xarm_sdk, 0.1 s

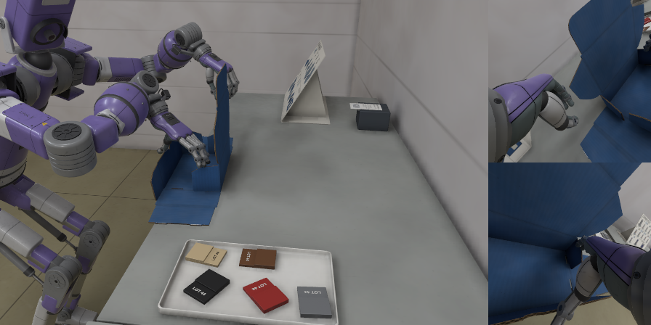R 544 -74 845, 5 -2 -100, 90 -44 6, 96, tips 15 -36 106, 21 130 107, 4 131 108, -12 131 104. L 599 215 952, 13 -5 -99, -93 33 -14, 23, tips 15 -28 124, 21 -66 125, 4 -67 125, -13 -68 122. Base. Camera 849 -1053 1300, -13 90 -41, 99 14 1
right.set_servo_cartesian([544.4, -74.1, 845.1, 176.8, -0.3, 63.8])
right.set_gripper_position(850)
right.move_thumb(14.9, -36.3, 106.2)
right.move_index(20.9, 129.6, 106.7)
right.move_middle(4.0, 130.5, 107.9)
right.move_ring(-12.4, 130.5, 104.1)
left.set_servo_cartesian([598.8, 215.0, 952.1, -171.9, -0.2, -109.3])
left.set_gripper_position(202)
left.move_thumb(15.4, -28.4, 124.1)
left.move_index(20.8, -65.6, 124.8)
left.move_middle(4.2, -66.9, 124.8)
left.move_ring(-12.6, -67.8, 121.8)
base.move(0.0, 0.0, 0.0)

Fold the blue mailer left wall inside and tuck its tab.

right.set_servo_cartesian([545.0, -74.2, 839.9, 177.7, -0.1, 64.0])
right.move_thumb(14.5, -34.7, 107.6)
right.move_index(20.9, 129.6, 106.4)
right.move_middle(4.9, 123.9, 111.7)
right.move_ring(-12.3, 130.5, 104.1)
left.set_servo_cartesian([614.0, 209.3, 957.1, -171.8, 0.5, -104.8])
left.set_gripper_position(149)
left.move_thumb(15.4, -26.4, 124.1)
left.move_index(20.8, -66.6, 124.8)
left.move_middle(4.2, -66.9, 125.8)
left.move_ring(-12.6, -68.3, 121.8)
